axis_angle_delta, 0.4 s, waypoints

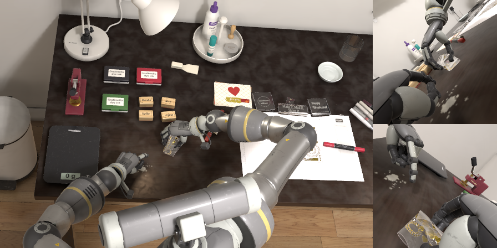R 557 -398 774, 11 18 -98, 84 51 19, 25, tips 13 23 103, 18 60 105, 4 60 105, -10 57 102, -23 59 92. L 573 -247 770, 5 -38 -92, -22 90 -38, 0, tips 27 -65 80, 24 -92 102, 5 -33 54, -8 -32 50, -18 -32 46. Camera -20 426 2360, 31 -48 -82, -72 -68 12

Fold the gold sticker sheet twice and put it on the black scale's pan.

right position: -0.1 0.0 -0.3; rotation: 0.56 -0.83 0.00 1.9; gripper: 1.4; thumb: 0.0 0.6 -0.1; index: 0.0 -0.6 -0.1; middle: 0.0 -0.3 -0.1; ring: 0.0 -0.3 0.0; little: 0.0 -0.3 0.0
left position: 0.0 0.0 0.0; thumb: 0.0 0.1 0.1; index: 0.0 0.1 0.1; middle: 0.0 0.0 0.1; ring: 0.0 0.0 0.0; little: 0.0 0.1 0.1
